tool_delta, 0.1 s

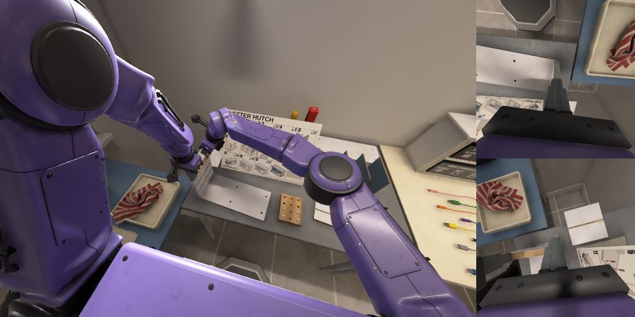R -141 509 437, -44 88 17, 34 0 94, 0. L -175 524 325, 0 100 1, -94 -1 35, 0. Base. Head 14 52. Camera 699, 0 79 62, 100 0 0

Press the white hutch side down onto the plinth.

R501504505500500500501 L500500514501500500500 B500500500
